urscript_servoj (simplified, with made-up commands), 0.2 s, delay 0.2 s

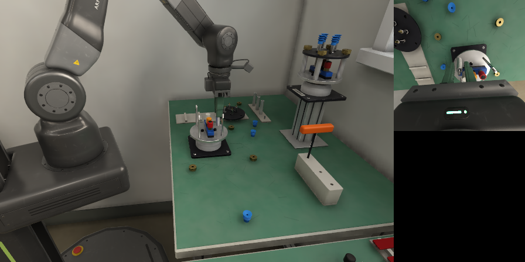R joints -3 36 99 -1 44 25, 499 -41 932, 1 -1 -100, -37 -93 0, 23. Torso joints 490. Base. Camera 119 -612 1259, 40 76 -51, 88 -47 -1
servoj([-0.0595, 0.6321, 1.7307, -0.0095, 0.7648, 0.4443])
rq_move(202)
set_torso([0.490])
set_base([0.000, 0.000, 0.0000])

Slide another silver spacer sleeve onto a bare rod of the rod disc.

servoj([-0.0620, 0.5283, 1.6404, -0.0081, 0.9581, 0.4444])
set_base([0.000, 0.000, 0.0001])
